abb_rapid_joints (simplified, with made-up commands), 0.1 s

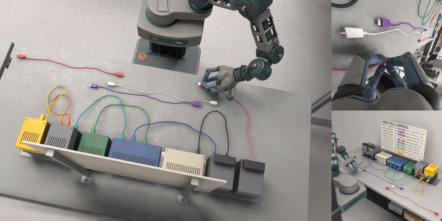R joints -98 46 51 96 59 57 140, 339 242 37, 2 -72 -69, -69 -51 51, 9, tips 0 -20 155, 10 0 151, 0 8 151, -19 0 156. Torso joints 580. Base. Camera 927 152 1248, -33 -5 -94, -17 98 1
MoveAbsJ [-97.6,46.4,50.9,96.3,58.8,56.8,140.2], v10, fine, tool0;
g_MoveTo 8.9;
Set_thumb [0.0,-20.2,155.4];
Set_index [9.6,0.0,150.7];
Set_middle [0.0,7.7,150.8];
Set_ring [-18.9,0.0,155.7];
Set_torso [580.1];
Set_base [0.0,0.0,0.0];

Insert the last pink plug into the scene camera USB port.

MoveAbsJ [-97.9,45.1,46.5,99.5,60.6,54.0,134.9], v200, fine, tool0;
g_MoveTo 0.0;
Set_thumb [0.0,2.5,142.6];
Set_index [-12.4,0.0,134.7];
Set_middle [0.0,-14.3,133.8];
Set_ring [15.0,0.0,131.7];
Set_base [-0.1,0.0,0.0];
